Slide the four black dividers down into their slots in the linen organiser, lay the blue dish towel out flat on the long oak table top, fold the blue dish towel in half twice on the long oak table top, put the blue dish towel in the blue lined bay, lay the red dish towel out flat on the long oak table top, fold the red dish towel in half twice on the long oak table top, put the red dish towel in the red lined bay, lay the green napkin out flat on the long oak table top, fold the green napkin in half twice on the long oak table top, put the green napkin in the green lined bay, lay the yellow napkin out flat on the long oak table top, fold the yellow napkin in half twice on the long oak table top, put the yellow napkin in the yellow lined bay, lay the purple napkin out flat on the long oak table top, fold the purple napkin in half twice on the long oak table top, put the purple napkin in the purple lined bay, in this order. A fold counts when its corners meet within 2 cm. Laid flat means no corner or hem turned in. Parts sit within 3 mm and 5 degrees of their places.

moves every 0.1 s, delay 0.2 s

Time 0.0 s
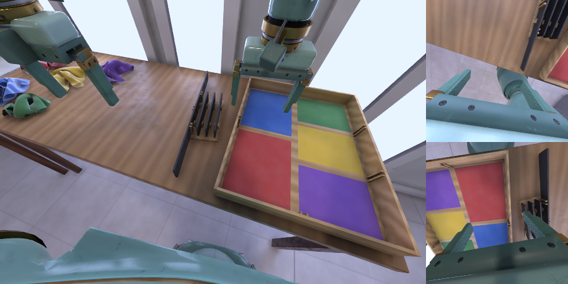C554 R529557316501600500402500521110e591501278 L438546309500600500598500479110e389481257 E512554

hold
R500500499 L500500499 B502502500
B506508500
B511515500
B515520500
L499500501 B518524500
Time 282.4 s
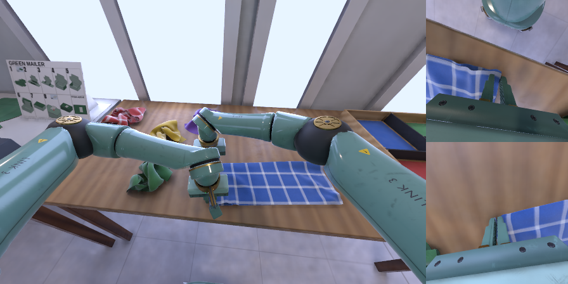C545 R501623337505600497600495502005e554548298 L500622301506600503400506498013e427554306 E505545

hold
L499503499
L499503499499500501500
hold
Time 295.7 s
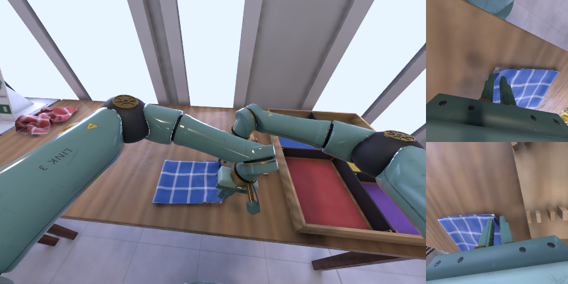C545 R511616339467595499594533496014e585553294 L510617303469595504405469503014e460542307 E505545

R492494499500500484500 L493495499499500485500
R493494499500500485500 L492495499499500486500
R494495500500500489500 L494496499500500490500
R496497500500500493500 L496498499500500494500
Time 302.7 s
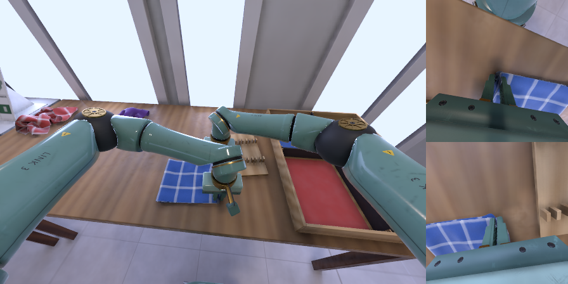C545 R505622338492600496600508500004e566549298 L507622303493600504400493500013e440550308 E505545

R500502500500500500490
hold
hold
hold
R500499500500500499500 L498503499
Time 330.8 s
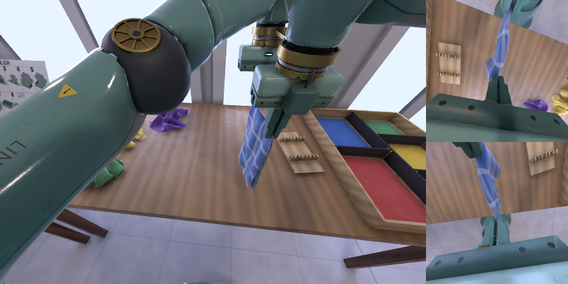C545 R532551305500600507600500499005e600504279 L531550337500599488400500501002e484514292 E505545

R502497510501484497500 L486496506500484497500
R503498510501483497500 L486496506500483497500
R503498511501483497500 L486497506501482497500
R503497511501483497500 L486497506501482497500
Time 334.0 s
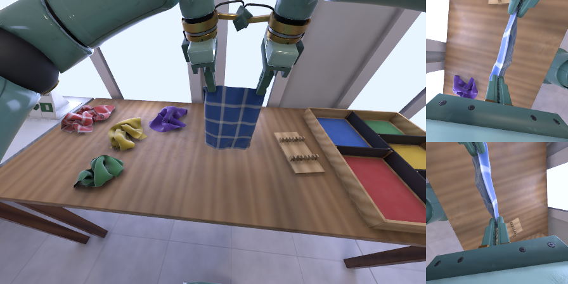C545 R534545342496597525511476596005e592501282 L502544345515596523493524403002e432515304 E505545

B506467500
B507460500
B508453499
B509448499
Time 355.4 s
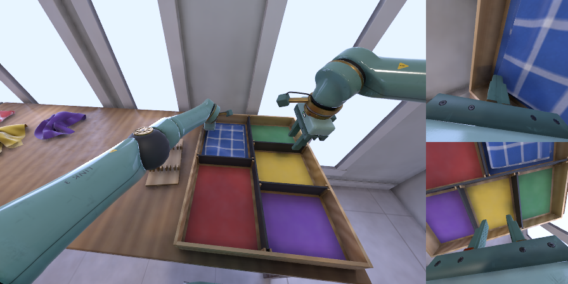C545 R565580329502599517508483598040e618518271 L501617402506576565492566425000e467558302 E505545

hold
hold
hold
L501494500e484500506
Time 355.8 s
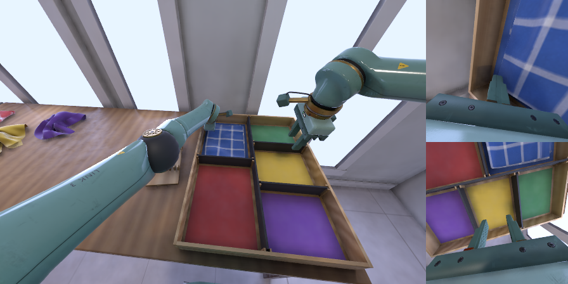C545 R566580329502599517508483598040e618518271 L501617402506575565492566425000e472558300 E505545

L501490499e467499512
R500499500 L499485495e462493514
L499481491499500500500e466487512
L500478486496500500500
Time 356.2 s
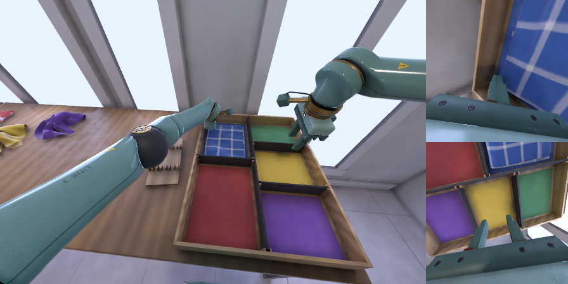C545 R566580329502599517508483598040e618518271 L501614401506575566492566425000e466558303 E505545

L500480483494500500500
L500479482493500500500
L500478481493500500500
L500478481492500501500
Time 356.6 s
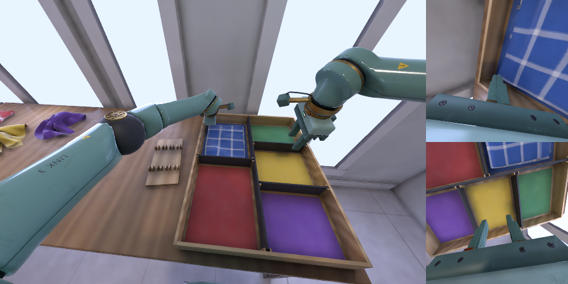C545 R566580329502599517508483598040e618518271 L501606396505579561493562422000e453552307 E505545

L499479482492500501500
L499481483493500500500
L500482484494500500500
L500486487495500501500
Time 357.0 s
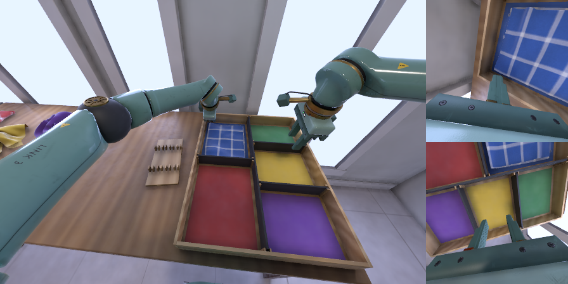C545 R566580329502599517508483598040e618518271 L501597388504585553492553416000e447544308 E505545

L501491491496500501500
hold
hold
hold
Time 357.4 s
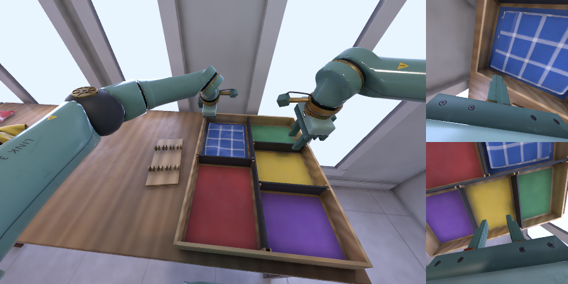C545 R566580329502599517508483598040e618518271 L501592383504588547492548412000e445539309 E505545

L500499499 E504496
E510490
E514486
hold
hold
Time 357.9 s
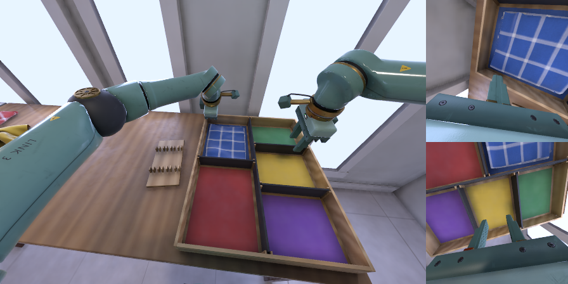C544 R567581328502599517509483598040e618518269 L503593383504588547490547412000e446539309 E506544

hold
hold
hold
hold
hold
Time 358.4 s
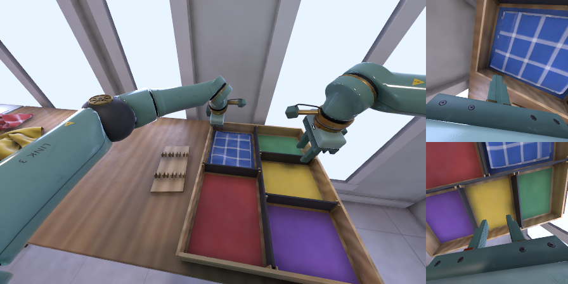C542 R571582325503599517513483598040e620519264 L509593383506588547487547413000e449540311 E508542

L500499498499503500532
R500499499 L499498497498506501500
R499498499499500500500 L498496495497510502500
R499497498 L497495493496514503500
R499497498499500500500 L497494492495517503500
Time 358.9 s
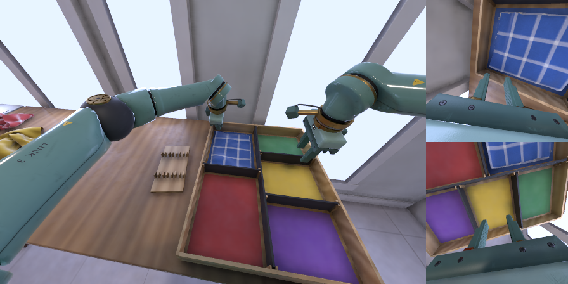C542 R571581325503599517513483598040e620519264 L509593382508589545481545413032e449540311 E508542

R499498497499500500500 L497494491494518503500
R498498497499500500500 L497494490494517504500
R498498497499500500500 L496494490494517504500
R499498497499500500500 L496494491494518504500
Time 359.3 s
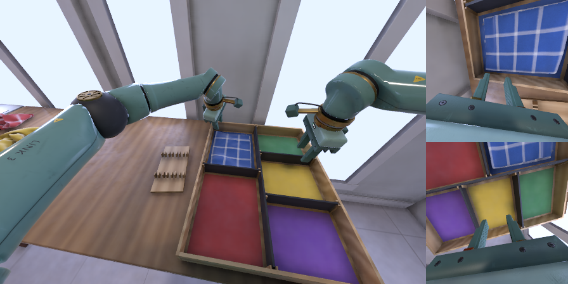C542 R570581324502599515513485598040e619519264 L508591378514593535457537418032e446538311 E508542

R499498498498500500500 L495495491494518503500
R499498498 L496495491495517503500
R499498497499500501500 L495496492495517504500
R499498496499500501500 L495497491494518504500
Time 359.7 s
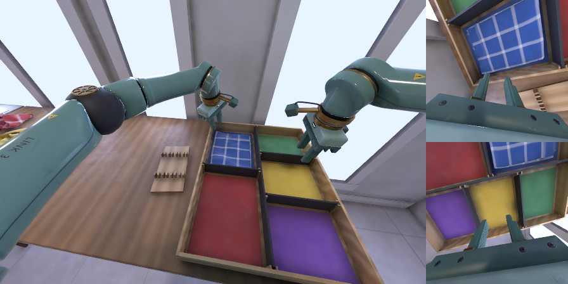C542 R570580324502599513513487598040e619518265 L506589374516596522435528429032e445536311 E508542

R500498497499500500500 L496497490494518504500
R499497498499500500500 L495497491497518503500
R498497497499500500500 L495497493499518502500
R498497496499500500500 L496498494500518502500
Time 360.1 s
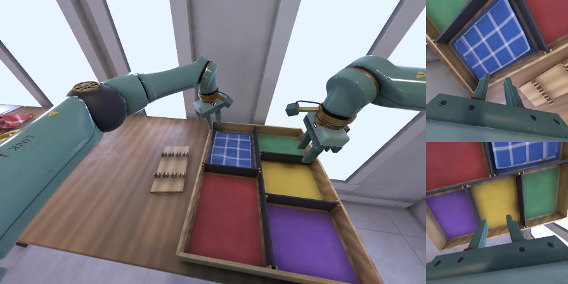C542 R570579323502599511513489598040e619518264 L504588371515598510417518448032e447534311 E508542

R499498497499500500500 L496499495501518502500
R499498497499500500500 L497499494501519502500
R499498497499500500500 L497499494501519502500
R499497498499500500500 L496500494501518502500
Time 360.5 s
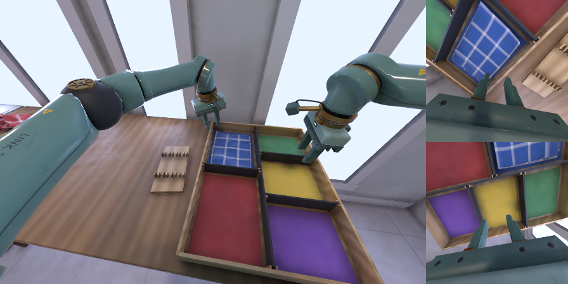C542 R569579321502600510513490599040e619517264 L502587368515599507405516473032e445533311 E508542

R499497498498500500500 L496500494500518502500
R499498497 L496500494500519502500
R499499497499500500500 L496500494501519502500
R499498497 L496500494501518502500
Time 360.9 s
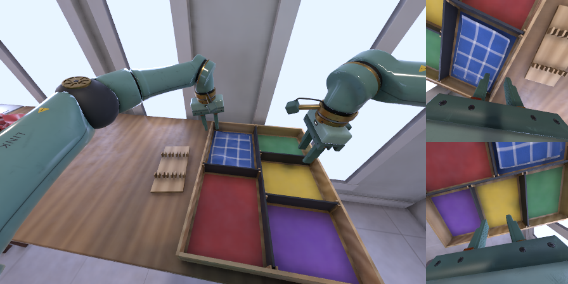C542 R569578321502600507513493599040e618517264 L501587366513599504401513501032e444532311 E508542

R499497497499500500500 L495500494501518502500
R499497497 L495501494501519502500
R498498497499500501500 L495501494500519502500
R498498497498500501500 L495501494500518502500
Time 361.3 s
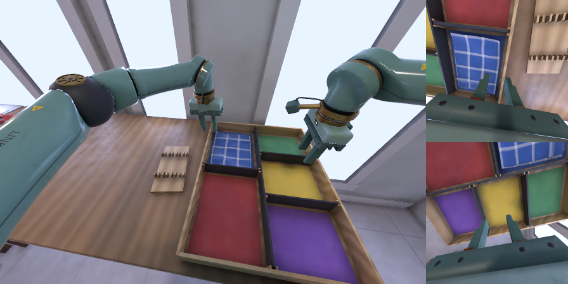C542 R568577320501600506513494599040e618516264 L499588363511599502405510529032e442531311 E508542

R499498497 L495500495501518502500
R499498498499500500500 L496500495501519502500
R499497497499500500500 L496501494501519502500
R499497497499500500500 L495501494501518502500
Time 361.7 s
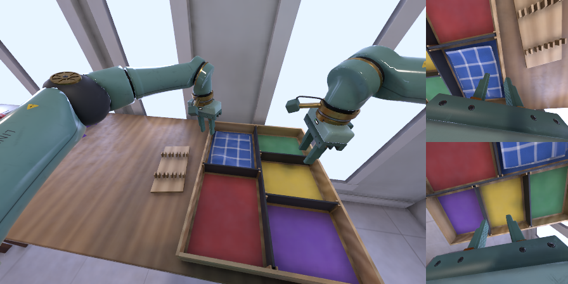C542 R568576319501600504513496599040e618516264 L497588361508600500417507555032e441530311 E508542

R499498497499500500500 L495501494500518502500
R499498497499500500500 L496501494500518502500
R499498497499500500500 L496501494501519502500
R499497497499500500500 L495500495501519502500
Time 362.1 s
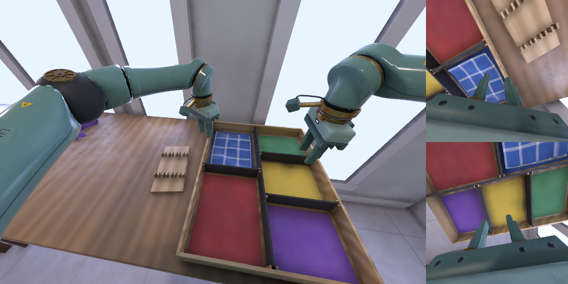C542 R567575318501600502513498599040e618515265 L495589359505600499436504576032e439529310 E508542

R499497497499500500500 L495500495500518502500
R499498498499500500500 L495500495500518502500
R499498498499500500500 L496501495501517502500
R499498498499500500500 L497501497501512501500
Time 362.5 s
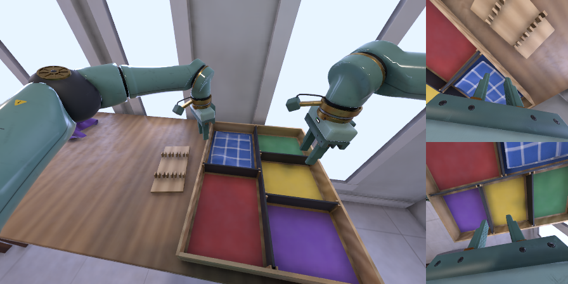C542 R567575317501600501513499599040e618515264 L493589357502600499460501591032e437527310 E508542

L498500498500507500500
L499499499500504500500
hold
hold
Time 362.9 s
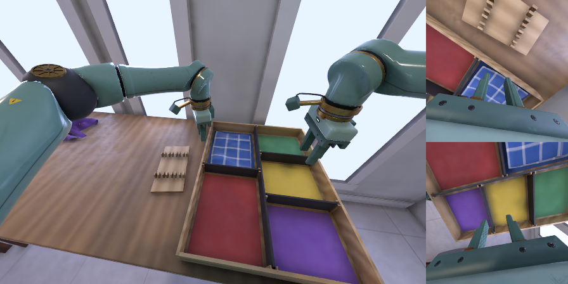C542 R567574316500600500513500599040e617514265 L492590356501600500475500597032e436527310 E508542

hold
B500502500
B500505500
R499499499 B500509500
B500513500
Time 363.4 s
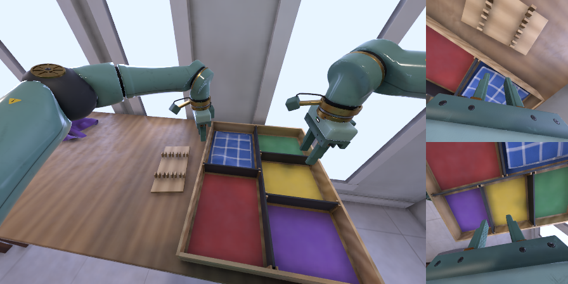C542 R567574316500600500513500599040e617514265 L492590356500600500476500597032e436527310 E508542

B499517500
B499521500
B499525500
B499529501
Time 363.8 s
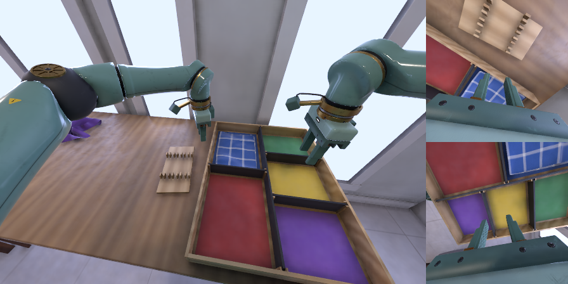C542 R567574316500600500513500599040e618514264 L492590356500600500476500597032e437526310 E508542

B499533501
B499536500
B499539500
B499543501
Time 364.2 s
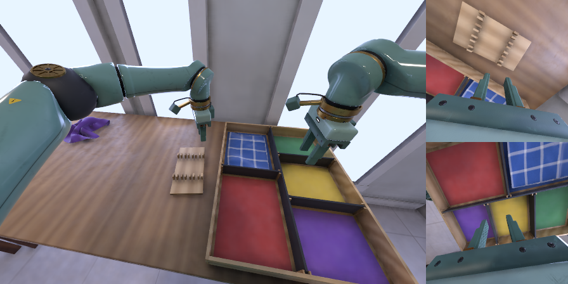C542 R567574316500600500513500599040e619514264 L492590356500600500476500597032e438527310 E508542

B499546501
B499549500
B499552500
B498554501
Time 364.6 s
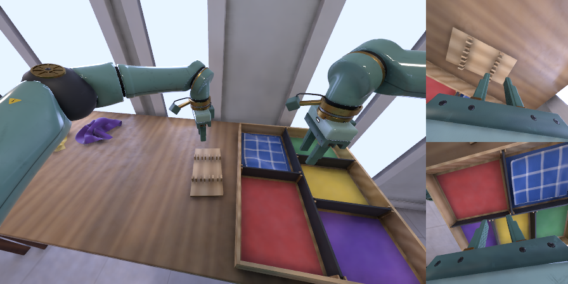C542 R567574316500600500513500599040e620514264 L492590356500600500476500597032e439527310 E508542

B498557501
B498559501
B498561500
B499563500
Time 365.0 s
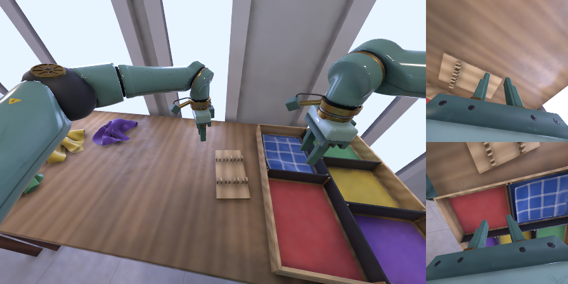C542 R567574316500600500513500599040e621514264 L492590356500600500476500597032e439527310 E508542

B499565501
B498567501
B498568501
B498569501
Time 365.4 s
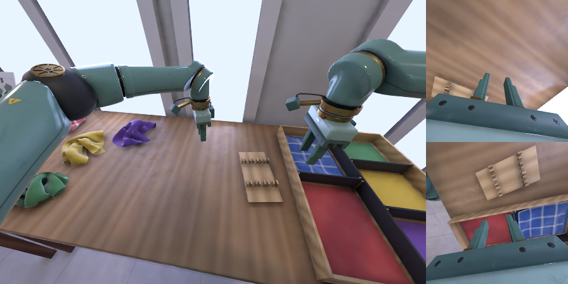C542 R567574316500600500513500599040e621514264 L492590355500600500476500597032e439526309 E508542

B498570501
B498571500
B498571500
B498572501
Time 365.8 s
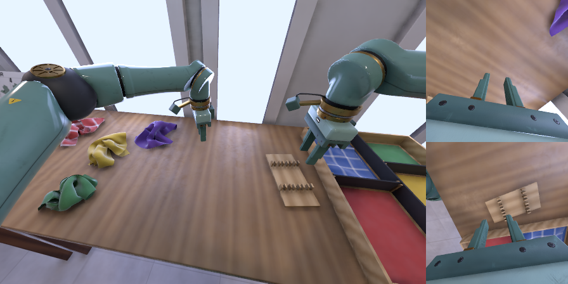C542 R567574316500600500513500599040e621514264 L492590356500600500476500597032e440527309 E508542

B498571501
B498571501
B498571501
B498571501
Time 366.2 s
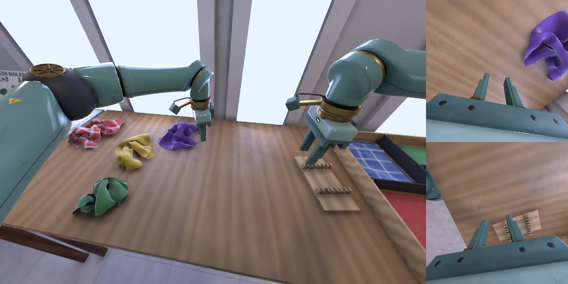C542 R567574316501600500513500599040e621514264 L492590356500600500476500597032e440527309 E508542

B498569501
B498568501
B498567500
B498566500
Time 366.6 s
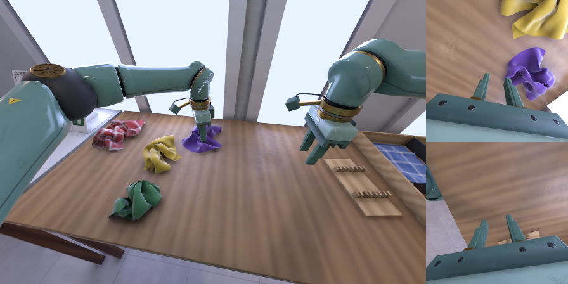C542 R567574316501600500513500599040e621514264 L492590356500600500476500597032e440527310 E508542

B498564501
B498562501
B498560501
B499557501
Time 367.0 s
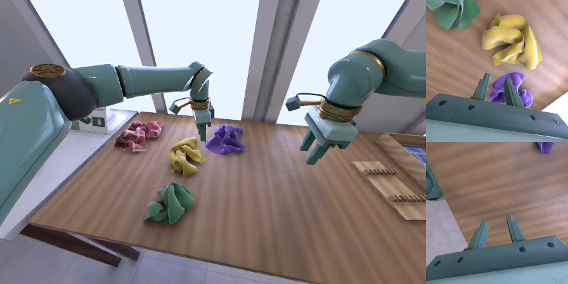C542 R567574316501600500513500599040e621514264 L492590356500600500476500597032e439527310 E508542

B499555500
B498553500
B498550501
B499547501
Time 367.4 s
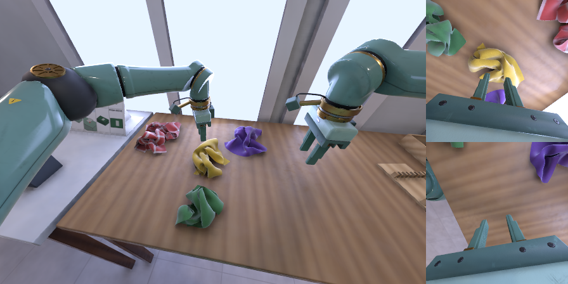C542 R567574316501600500513500599040e620514264 L492590355500600500476500597032e439526309 E508542

B499543500
B499540500
B499537501
B499534501
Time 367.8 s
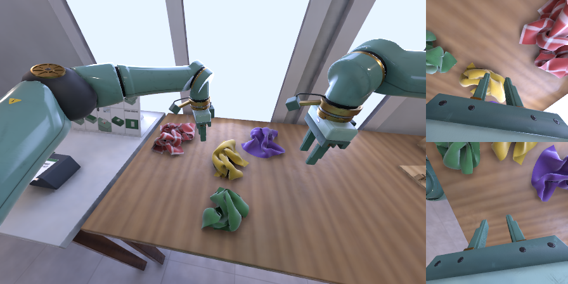C542 R567574316501600500513500599040e620514264 L492590355500600500476500597032e438526310 E508542

B499530500
B499526500
B499522500
B500518500
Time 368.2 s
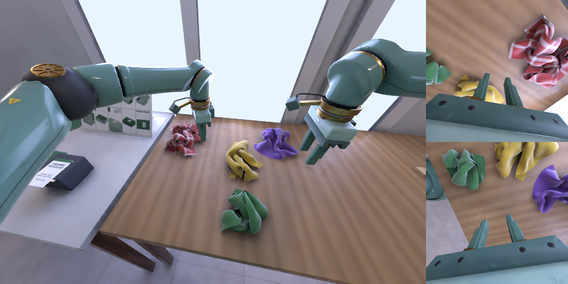C542 R567574316501600500513500599040e619514264 L492590356501600500476500597032e438526310 E508542

B500515500
B500511500
B500507500
hold
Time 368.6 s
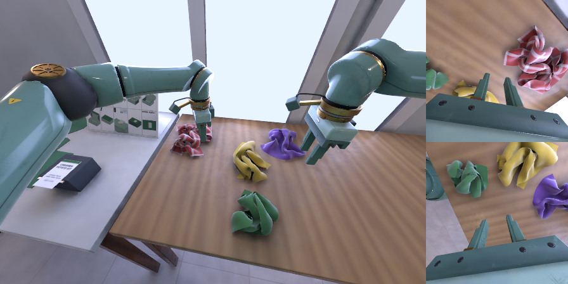C542 R567574316501600500513500599040e618514264 L492590355500600500476500597032e437526310 E508542

hold
hold
R497501503500502500492 L499499499501502500505
R493504507500505500500 L498498498503505499500
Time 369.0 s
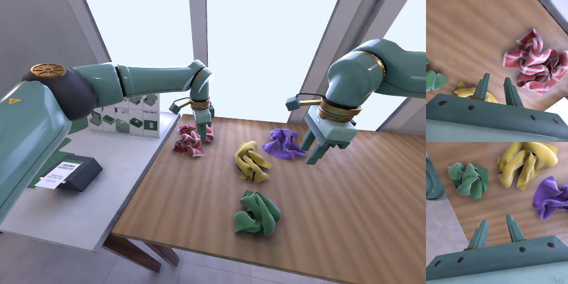C542 R567574316500600500513500599040e617514265 L492590356500600500476500597032e436527310 E508542

R487508512500510500500 L496497496505509499500
R482512517500513500500 L495497495506513499497
R479515521500515500500 L495496495507515498500
R479516522501516500500 L495496495507516498507
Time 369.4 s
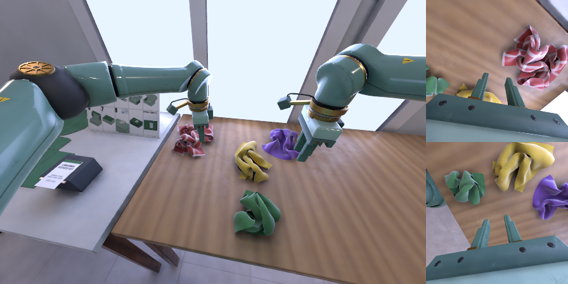C542 R563577320500600499524501597032e615515268 L491589355502600506486495599037e432526310 E508542

R479515521501516500500 L495496494507516499500
R479514522501516500500 L495497493507516499500
R480514523501516500500 L495496494508516498500
R481514523501516500500 L495495494508515498500
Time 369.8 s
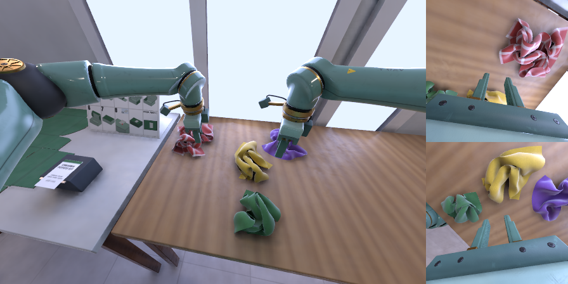C542 R554584330501600499546501589032e605520278 L488588352506599515510484598034e424524308 E508542

R481514522501517501500 L495495494507515498500
R480514521501517501500 L495496493507516498500
R480514521501516500500 L495496493507516498500
R479514521501516500500 L495496493507515498500
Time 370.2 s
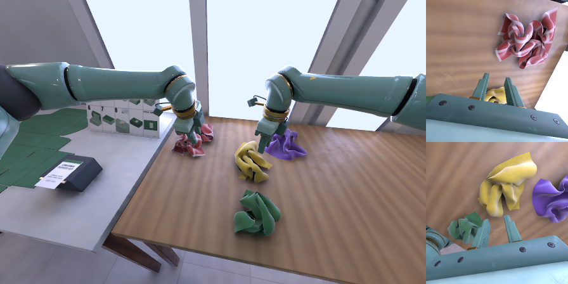C542 R545590340500600499567501574032e594525286 L486586350514596525532472591034e415524305 E508542

R480513521501516500500 L495495494507515499500
R482512519501514500500 L496495494507514499500
R486510514501511500500 L497497495505511499500
R490507509501507500500 L498498497503507499500
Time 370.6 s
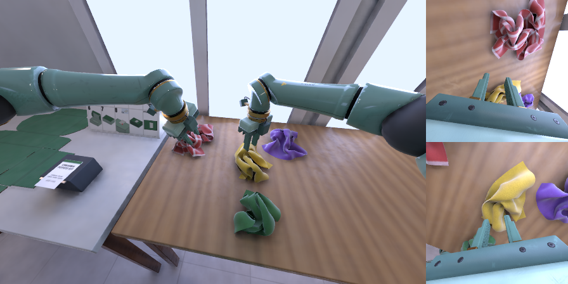C542 R536596349500600499583501556032e581531291 L484584347523592531551462577034e407524301 E508542

R495503505
R499500501500501500500
L500499499500500500500
hold
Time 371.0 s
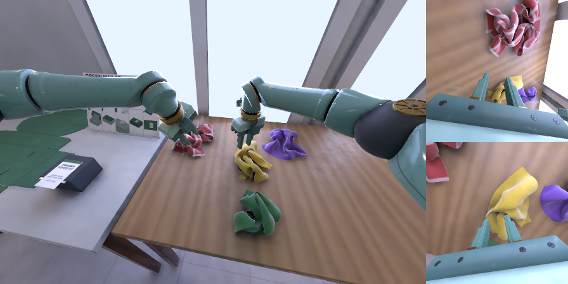C542 R533599353500600499587500549032e574534293 L483584346527591532557458571034e403525300 E508542

hold
hold
B500504500
B501513499
B503526498
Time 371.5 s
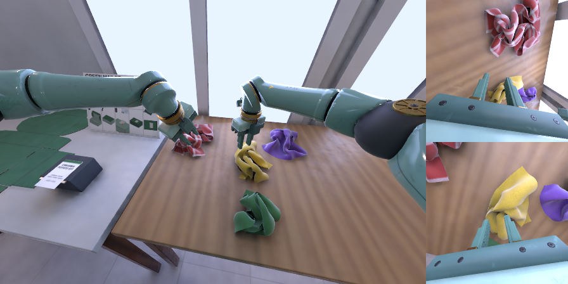C542 R533599353500600499587501548032e573534293 L483584346526591532557458571034e403525300 E508542

B505539498
B506548497
B506554496
B506556496
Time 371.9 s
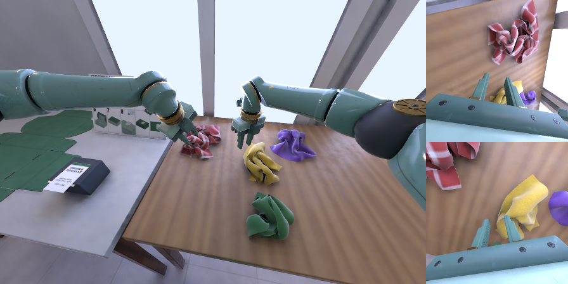C542 R533599353500600499587501548032e576534293 L483584346526591532557458571034e405525299 E508542

B506554497
B506548498
B505538498
B503526498
